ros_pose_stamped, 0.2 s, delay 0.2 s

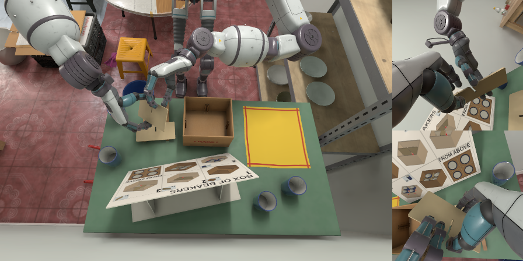R 766 -159 162, -35 73 -59, 75 -17 -64, 80, tips 22 8 153, 30 108 155, 6 108 154. L 755 -113 215, 75 -17 -64, -34 73 -59, 26, tips 22 -35 153, 30 -80 155, 6 -82 154. Base. Camera 1120 0 835, -39 3 -92, -2 100 4
right_pose: {position: {x: 0.7656, y: -0.1591, z: 0.1621}, orientation: {x: -0.763, y: -0.463, z: -0.046, w: 0.449}}
right_gripper: {position: 0.0797}
right_thumb: {thumb_x: 0.0217, thumb_y: 0.0079, thumb_z: 0.1534}
right_index: {index_x: 0.0298, index_y: 0.1081, index_z: 0.1549}
right_middle: {middle_x: 0.0059, middle_y: 0.1079, middle_z: 0.1544}
left_pose: {position: {x: 0.7548, y: -0.1134, z: 0.2149}, orientation: {x: -0.293, y: 0.858, z: -0.222, w: 0.359}}
left_gripper: {position: 0.0258}
left_thumb: {thumb_x: 0.0217, thumb_y: -0.0349, thumb_z: 0.1533}
left_index: {index_x: 0.0296, index_y: -0.0803, index_z: 0.1549}
left_middle: {middle_x: 0.0061, middle_y: -0.0819, middle_z: 0.1544}
base: {forward: 0.0000, left: 0.0000, turn_left: 0.000}

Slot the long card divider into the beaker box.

right_pose: {position: {x: 0.7658, y: -0.1593, z: 0.1617}, orientation: {x: -0.763, y: -0.463, z: -0.046, w: 0.449}}
right_gripper: {position: 0.0764}
right_thumb: {thumb_x: 0.0216, thumb_y: 0.0100, thumb_z: 0.1534}
right_index: {index_x: 0.0298, index_y: 0.1070, index_z: 0.1549}
right_middle: {middle_x: 0.0060, middle_y: 0.1068, middle_z: 0.1543}
left_pose: {position: {x: 0.7753, y: -0.1187, z: 0.1977}, orientation: {x: -0.293, y: 0.858, z: -0.223, w: 0.359}}
left_gripper: {position: 0.0122}
left_thumb: {thumb_x: 0.0218, thumb_y: -0.0410, thumb_z: 0.1533}
left_index: {index_x: 0.0296, index_y: -0.0708, index_z: 0.1550}
left_middle: {middle_x: 0.0061, middle_y: -0.0739, middle_z: 0.1545}
base: {forward: 0.0001, left: 0.0000, turn_left: 0.000}
